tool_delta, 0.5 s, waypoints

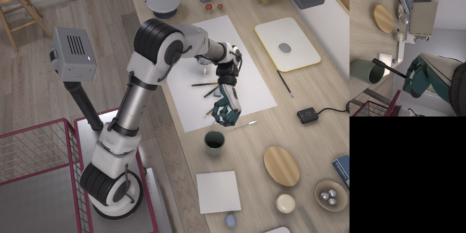R 93 956 511, -60 54 -59, 70 -1 -72, 0, tips 18 35 106, 20 52 108, 6 44 64, -10 42 57. Camera 1153, -5 87 50, 100 6 0

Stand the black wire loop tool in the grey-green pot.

R469508530495471496501t500503498i500495497m500500500r500499500
